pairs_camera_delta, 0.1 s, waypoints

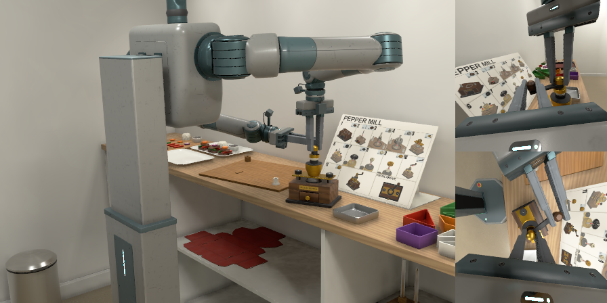R 304 -16 1882, 2 97 22, 89 -12 44, 24. L 328 -36 1954, 88 16 -45, -47 21 -86, 22. Base. Camera 607, -3 -97 -22

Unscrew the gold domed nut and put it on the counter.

R: position x=+0 y=-1 z=+0 rotation rx=-1.6 ry=-56.0 rz=-13.3 grip=-14 | L: position x=+0 y=-1 z=+0 rotation rx=+0.4 ry=-0.1 rz=+0.2 grip=-13 | base forward=+0 left=+0 turn_left=+0.0
